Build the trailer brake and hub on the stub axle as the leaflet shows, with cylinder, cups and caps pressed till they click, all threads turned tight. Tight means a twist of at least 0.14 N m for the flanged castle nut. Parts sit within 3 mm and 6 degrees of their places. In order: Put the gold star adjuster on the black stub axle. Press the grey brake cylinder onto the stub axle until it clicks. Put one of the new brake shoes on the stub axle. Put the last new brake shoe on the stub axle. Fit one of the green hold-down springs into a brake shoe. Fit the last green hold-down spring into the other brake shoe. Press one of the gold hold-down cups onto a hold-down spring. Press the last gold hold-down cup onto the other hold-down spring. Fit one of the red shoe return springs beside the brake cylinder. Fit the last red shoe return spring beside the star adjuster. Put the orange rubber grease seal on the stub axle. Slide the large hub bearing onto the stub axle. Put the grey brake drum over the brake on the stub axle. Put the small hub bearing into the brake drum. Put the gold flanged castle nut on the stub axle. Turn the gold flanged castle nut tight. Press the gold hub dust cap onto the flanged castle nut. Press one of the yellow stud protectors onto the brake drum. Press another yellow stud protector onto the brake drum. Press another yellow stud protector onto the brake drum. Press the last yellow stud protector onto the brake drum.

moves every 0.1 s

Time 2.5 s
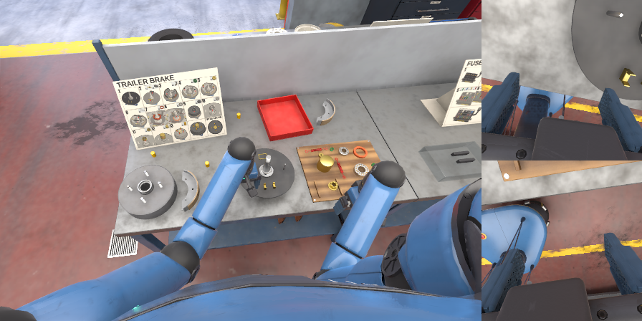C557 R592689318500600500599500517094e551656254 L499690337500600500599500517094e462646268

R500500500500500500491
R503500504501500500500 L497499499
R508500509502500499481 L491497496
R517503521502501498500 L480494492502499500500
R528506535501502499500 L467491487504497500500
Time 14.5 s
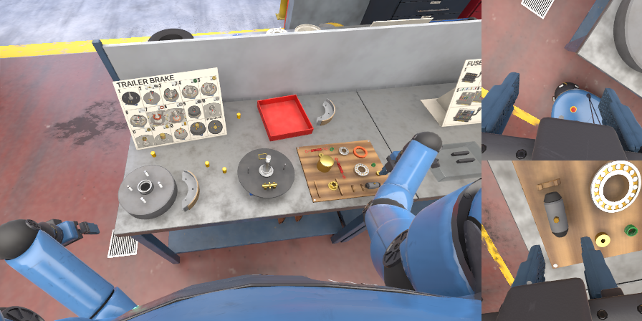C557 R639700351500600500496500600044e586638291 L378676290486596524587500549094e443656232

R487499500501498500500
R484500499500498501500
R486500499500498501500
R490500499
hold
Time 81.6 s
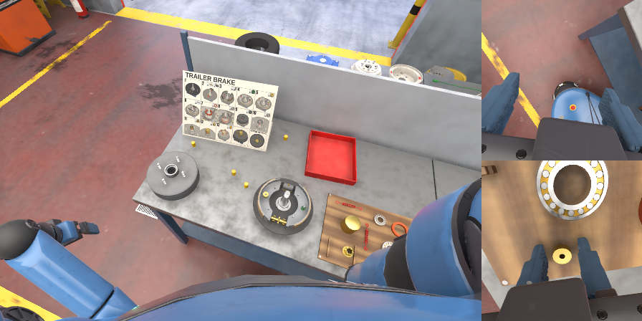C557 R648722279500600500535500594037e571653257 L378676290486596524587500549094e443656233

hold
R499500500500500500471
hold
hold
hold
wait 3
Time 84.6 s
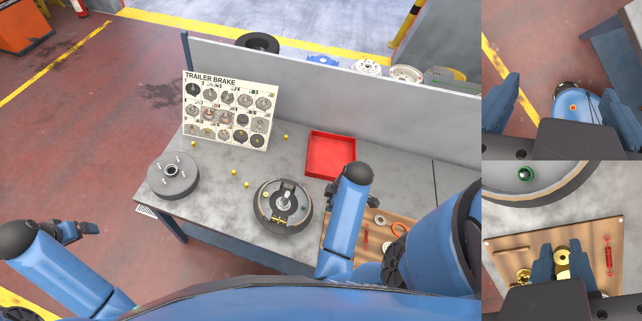C557 R575697323501600500534500594020e549656250 L378676290486596524587500549094e443656232

R448498507
R456500503
R466502501
R479503501
R489503501
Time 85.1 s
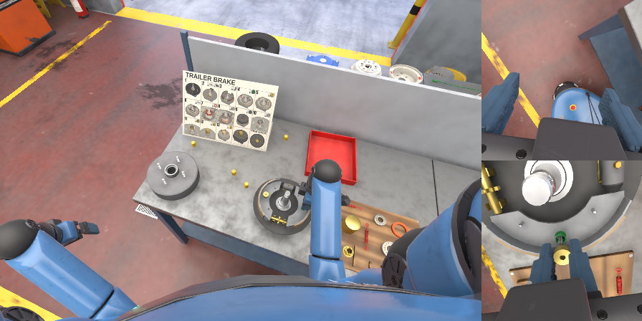C557 R557697324500600500534500594020e549656246 L378676290486596524587500549094e443656233

hold
R499501500
hold
hold
R499502500
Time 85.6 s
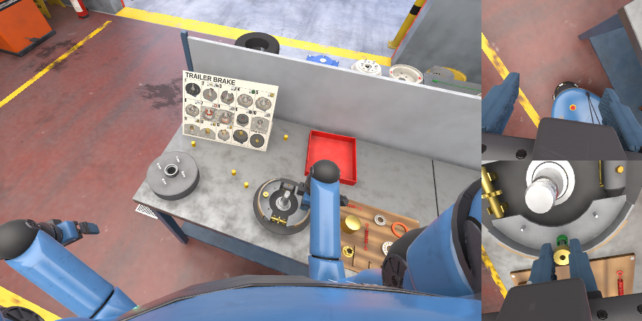C557 R556698324500600500535500594020e549655246 L378676290486596524587500549094e443656233

R499505500
R499509500
R500512499
R500511499
R500508500
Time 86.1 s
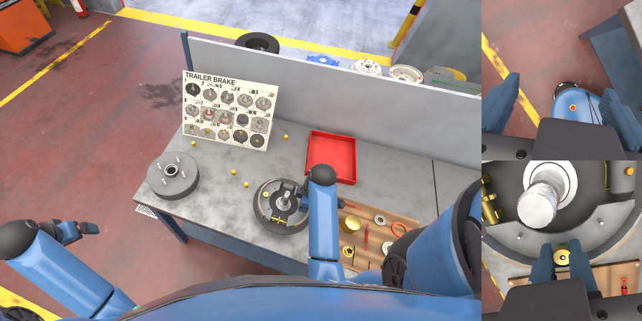C557 R556703324500600500535500594020e549655245 L378676290486596524587500549094e443656233

hold
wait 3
R500500500
R500499500
R500498500
hold
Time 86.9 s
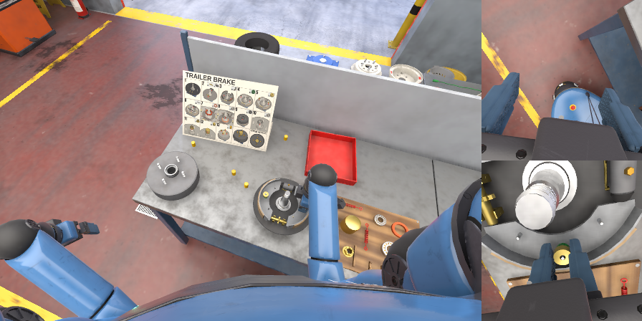C557 R556703324500600500535500594020e549655245 L378676290486596524587500549094e443656232

hold
R499498500500500499514
R499499500500500499510
hold
hold
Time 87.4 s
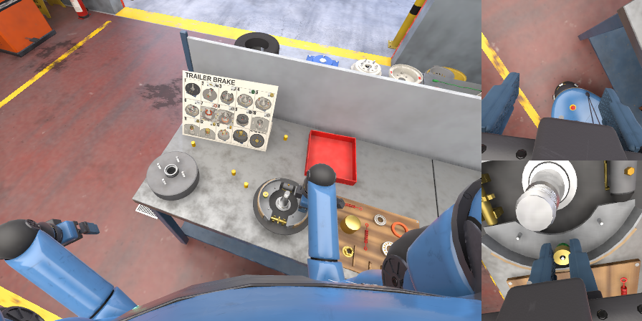C557 R555703324500600500534500594026e549655245 L378676290486596524587500549094e443656233

hold
hold
hold
hold
R501494499
R502487500500501500513
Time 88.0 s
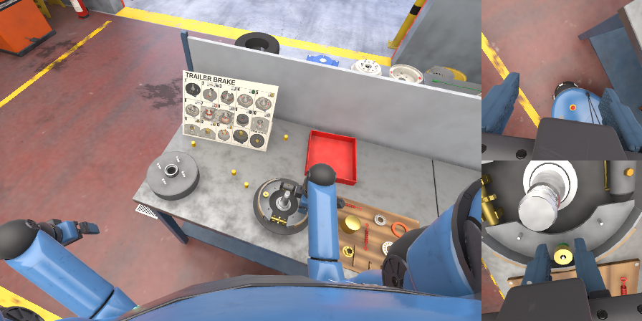C557 R556702324501600500535500594030e549655245 L378676290486596524587500549094e443656232

R509480502501506500500
R518477504502513500523
R529484505501524500500
R538493506500533500533
R543502507499538501500
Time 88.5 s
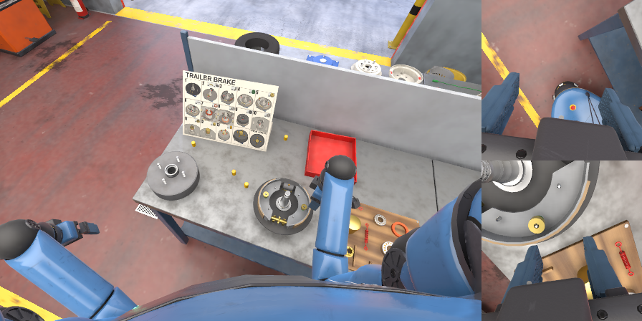C557 R568693326501600502565498576057e549656250 L378676290486596524587500549094e443656233

R545508508498541501500
R545512508499542500500
R545514507499542499500
R544515507499541499500
R542515507500539499500
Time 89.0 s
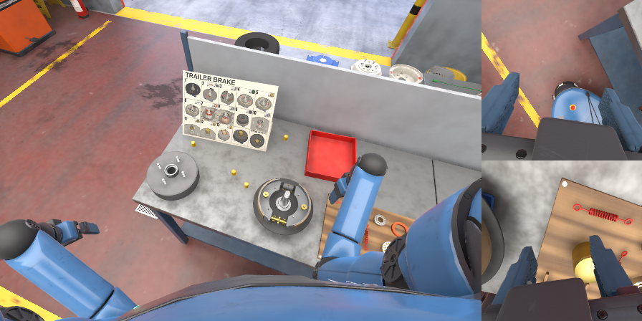C557 R593700330500600499600500507063e555655261 L378676290486596524587500549094e443656232

R538514506500531500500
R532512505500522500500
R521508504501513499500
R511505502500505499500
R504502501500501499500
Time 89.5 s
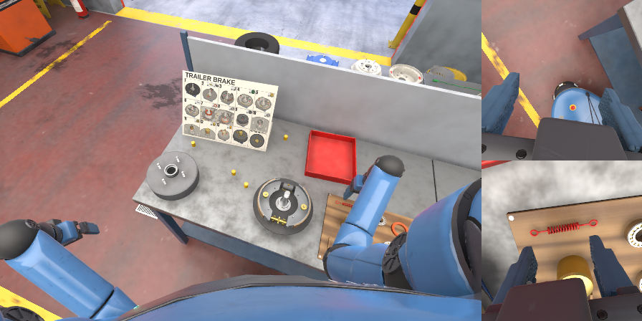C557 R607705332499600499596500471063e561653268 L378676290486596524587500549094e443656232

hold
hold
R500500500500500500500
R500501499501500500500
R500509499504500499500
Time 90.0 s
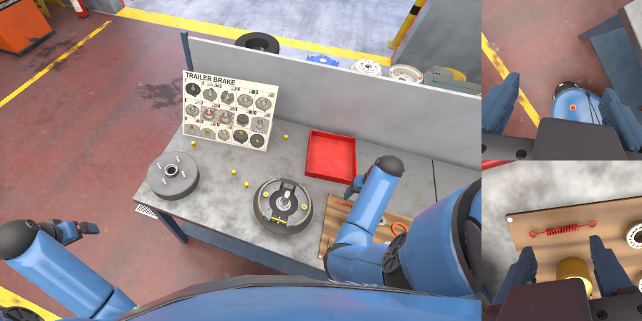C557 R608706333500600500596500470063e561653267 L378676290486596524587500549094e443656232

R500518499507500498500
R500527499509500497500
R500530499508501497500
R500524500505501498500
R501514501
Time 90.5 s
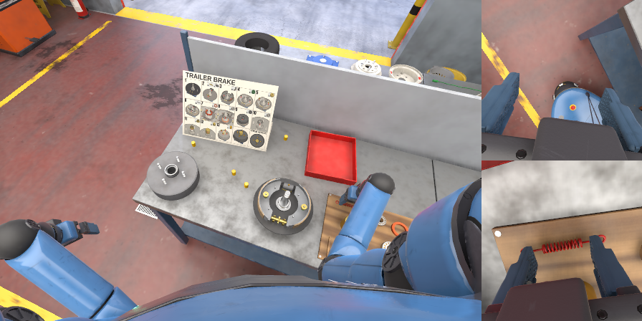C557 R608719333504599513595500470063e557655261 L378676290486596524587500549094e443656233

R501506501
hold
hold
R500500499500500500470
hold
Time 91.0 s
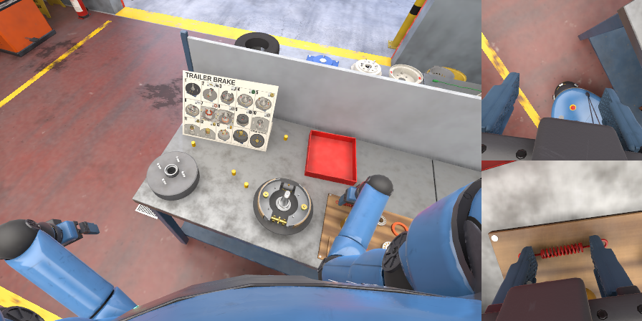C557 R608720333504599514595500469063e557655261 L378676290486596524587500549094e443656233

R500501500
hold
hold
hold
hold
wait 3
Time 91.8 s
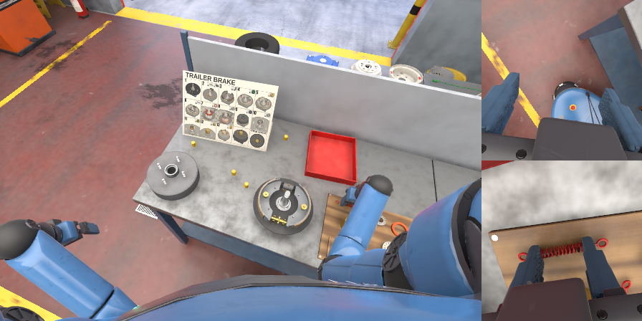C557 R608720333504599513595500470047e557655261 L378676290486596524587500549094e443656233

R498496500
R494490501
R484482502499500501500
R472476503498500501500
R460473505498500501500
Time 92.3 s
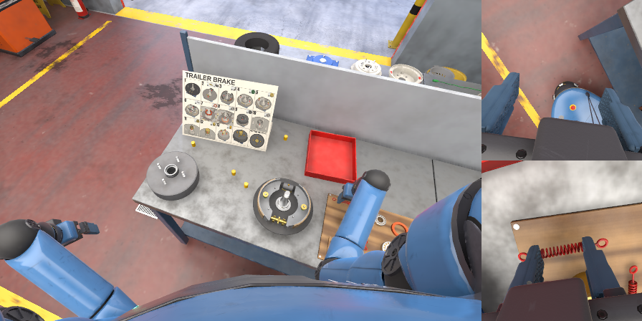C557 R602715333504599512595500469047e555655259 L378676290486596524587500549094e443656232

R451471506497501501500
R447472506496502502500
R446474507496501502500
R445479507496501502500
R444485507496501502500
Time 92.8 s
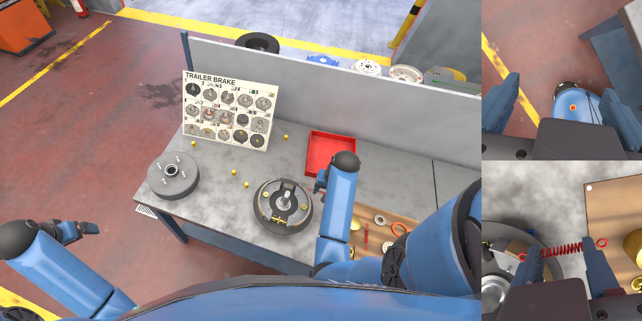C557 R572699337503600505594499467047e551655258 L378676290486596524587500549094e443656233

R444491507497501502500
R447495507497501502500
R455499506497501502500
R465502505498501502500
R478502503
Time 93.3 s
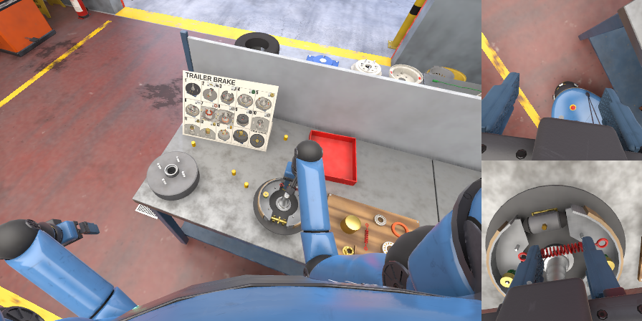C557 R546697340501600500594499465047e549655262 L378676290486596524587500549094e443656232

R489503501
hold
hold
hold
hold
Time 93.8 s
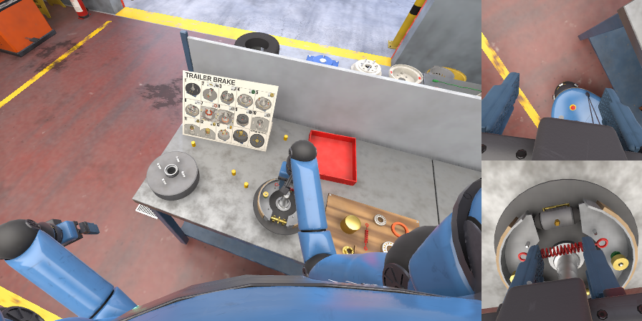C557 R543697341500600500594500465047e548655263 L378676290486596524587500549094e443656233

R499502501500500499500
R499505501500501498500
R500510500
R500515500499501499500
R500514500
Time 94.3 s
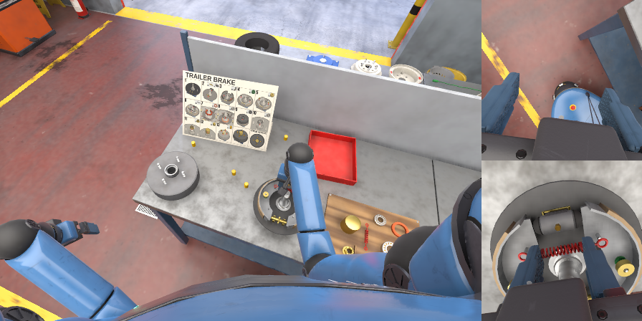C557 R543702341502600499593498464047e548655263 L378676290486596524587500549094e443656233

R500511500
R500508500
R500505500
hold
hold
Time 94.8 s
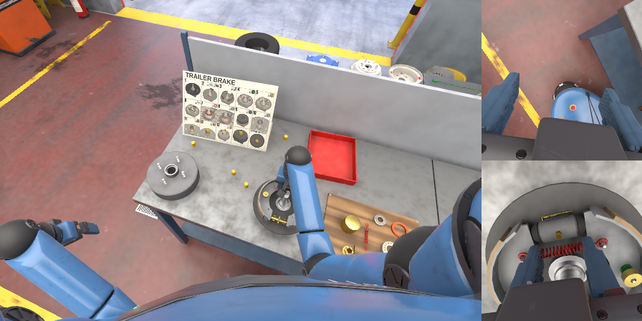C557 R543705341502600499593498464047e548655263 L378676290486596524587500549094e443656233

hold
R500498499
R500493499
R500490500
R500490500
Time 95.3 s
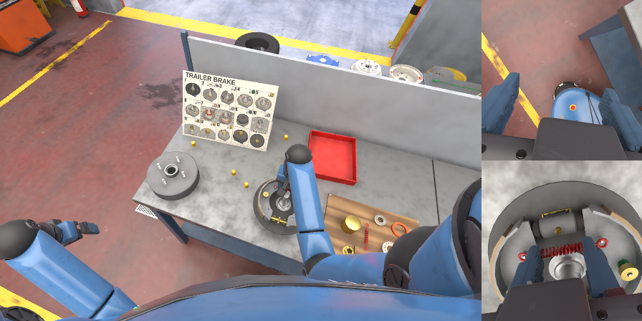C557 R543703341502600499593497464047e548655262 L378676290486596524587500549094e443656232

R500494500
hold
hold
R501501500
R501503500
R501506499
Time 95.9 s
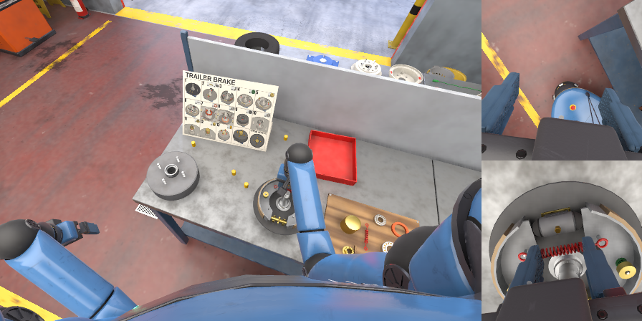C557 R543702341502600499593497464047e548655263 L378676290486596524587500549094e443656232

R500508499
R500508500
R500506500
hold
hold
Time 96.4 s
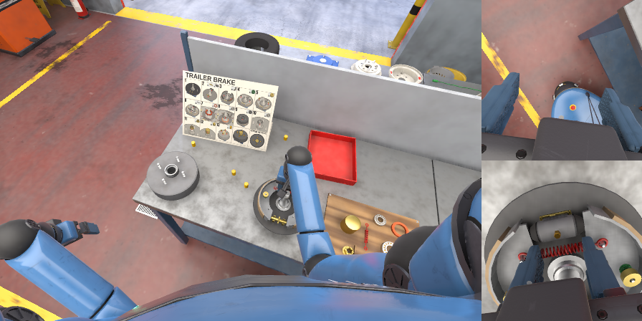C557 R543705341502600499593498464047e548655262 L378676290486596524587500549094e443656233

R500500500500500499514
R500500500500500499511
hold
R500500500
hold
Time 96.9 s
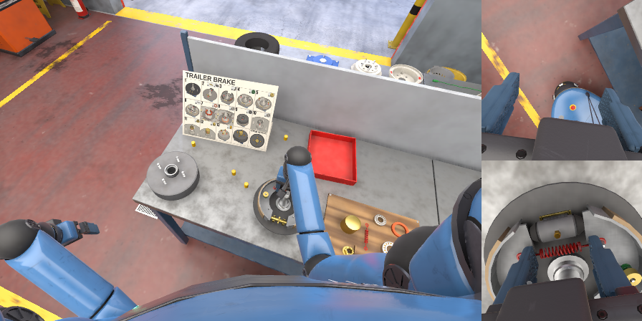C557 R543705341503600499593497464061e548655262 L378676290486596524587500549094e443656233

hold
hold
hold
R501492500
R503485498500501500500
R511481494500505501505
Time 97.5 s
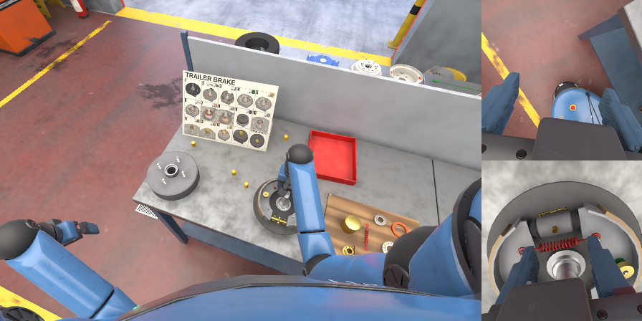C557 R545701340503600499593497462058e548655262 L378676290486596524587500549094e443656232

R521480488500511501503
R535484481500520500500
R547490475500528500500
R553495472500534500500
R554498471500536500500
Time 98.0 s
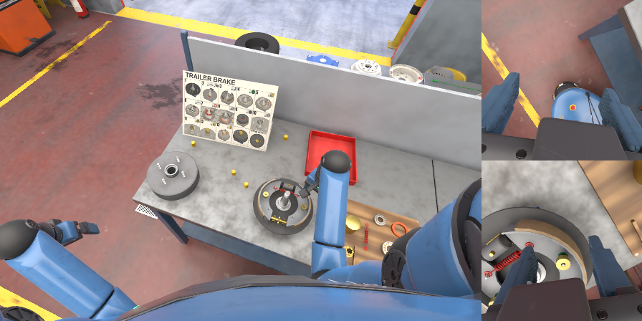C557 R567695328501600499564499424061e550656254 L378676290486596524587500549094e443656233

R555502471500536500500
R555505471500537499500
R554509471500537499500
R554512471500536499505
R552514472500534499500
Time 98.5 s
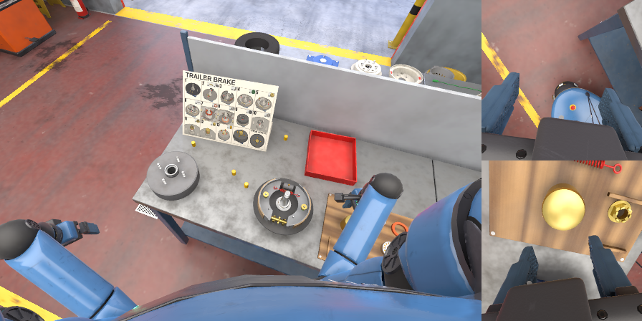C557 R597699312500600500501500400061e549656250 L378676290486596524587500549094e443656233

R549515475500531499500
R543514478500523499497
R535512482500515499500
R523508489500508499500
R512505494500503499507
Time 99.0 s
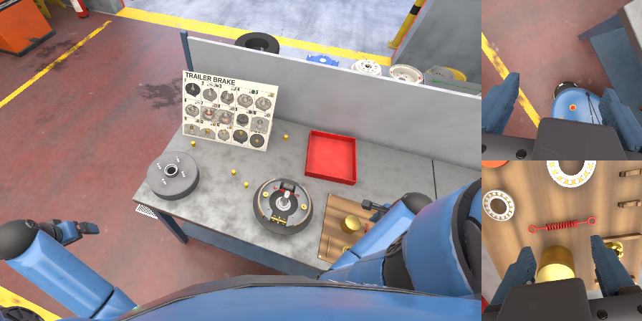C557 R615705303500600500469500405065e552656253 L378676290486596524587500549094e443656233

R505502497
hold
hold
hold
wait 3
R501505500501501504500
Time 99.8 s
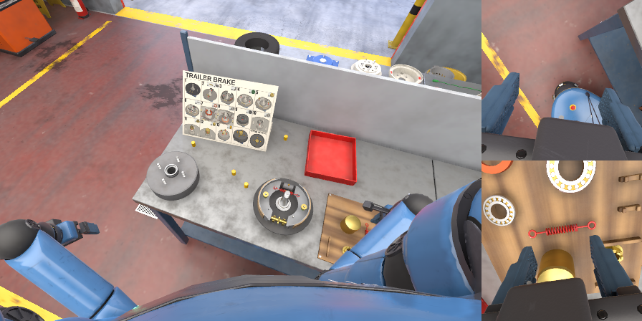C557 R616705302500600500469500405063e553656253 L378676290486596524587500549094e443656233

R502510500502501508500
R503515499504501512500
R503519499505502515500
R502522499504502513500
R499522500503501509500
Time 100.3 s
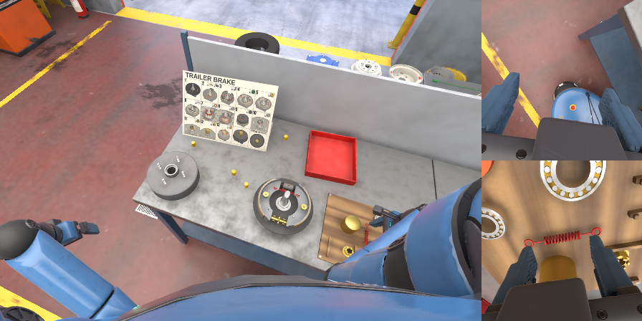C557 R617715302479597507466500406063e560655257 L378676290486596524587500549094e443656233

R497517501
R497511501
R498505500500500500500
hold
hold
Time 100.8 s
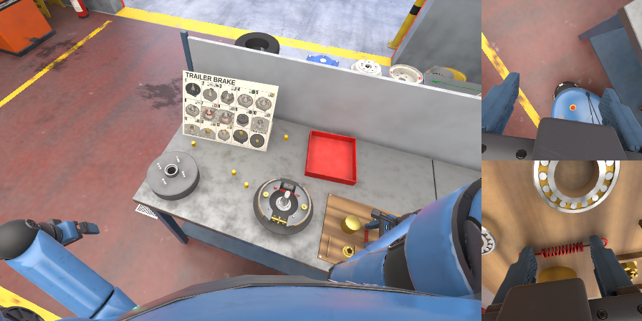C557 R617720302475596509466500406063e562654258 L378676290486596524587500549094e443656233

R500500500500500500470
hold
R500500500
hold
hold
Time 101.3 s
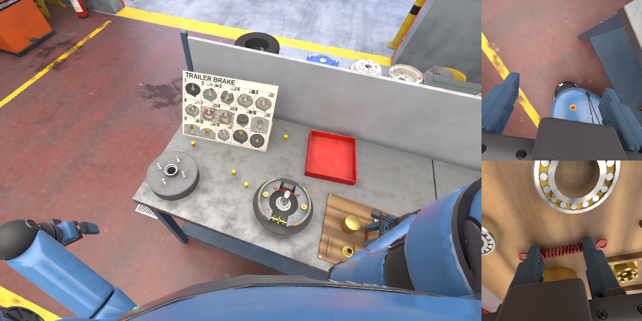C557 R616720302475596509466500406047e562654258 L378676290486596524587500549094e443656233

hold
hold
hold
R499494500
R497488500500499500500
R491478502500496499500
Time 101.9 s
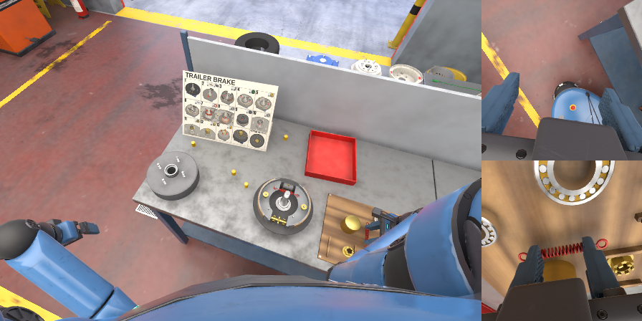C557 R615716302475596508467500406047e561655257 L378676290486596524587500549094e443656232

R484468504501493497500
R473465505502487495500
R463468507502480494500
R454476509502473493500
R448484511501468493500
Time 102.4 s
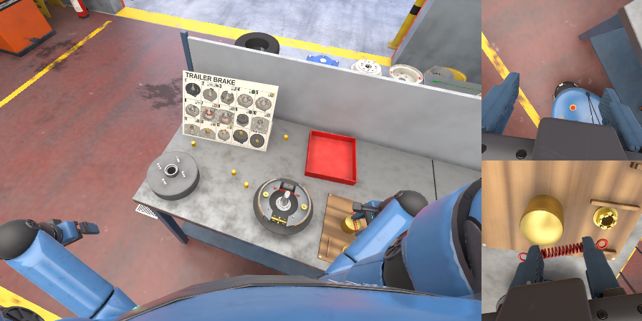C557 R596700306485599504504505400047e550656251 L378676290486596524587500549094e443656233

R445489511501466494500
R444491511501466495500
R444492511502466495500
R444492512502465496500
R444494512501465497500
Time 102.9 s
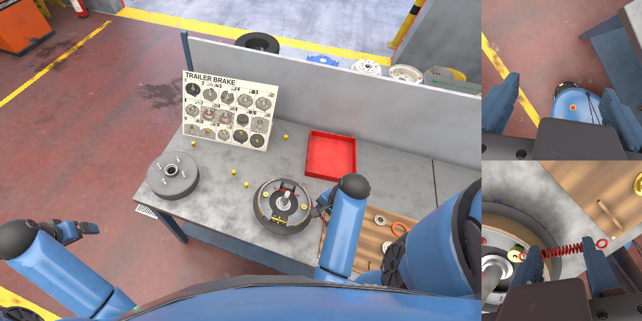C557 R566695313496600499564502423047e545655239 L378676290486596524587500549094e443656233

R444496513501466497500
R445499512501469498500
R449502511501473499500
R458504509501480499500
R468505507500488500500
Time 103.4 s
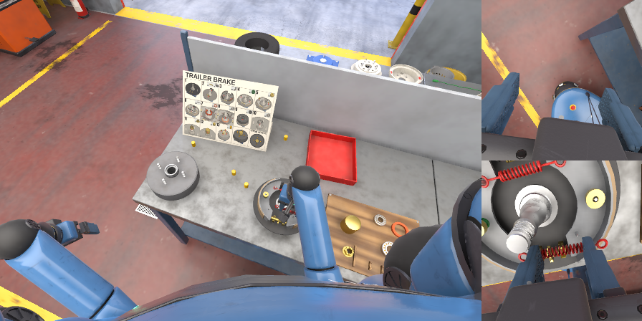C557 R540696318501600500592499462047e551655241 L378676290486596524587500549094e443656232

R480505505500494501500
R490504503
R496503501
hold
hold
hold
